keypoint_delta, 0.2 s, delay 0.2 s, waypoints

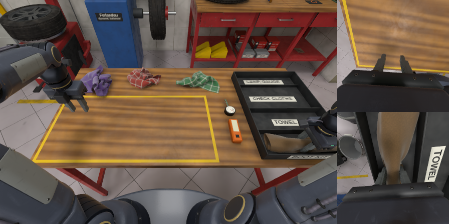R 540 586 286, 0 100 0, 0 0 100, 34. L -340 464 378, 0 100 0, 100 0 0, 40. Base. Head 0 52. Camera 616, 0 79 61, 100 0 0

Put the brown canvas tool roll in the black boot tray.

R500504498498500507499500496 L499500498502500504502501504 B500500500
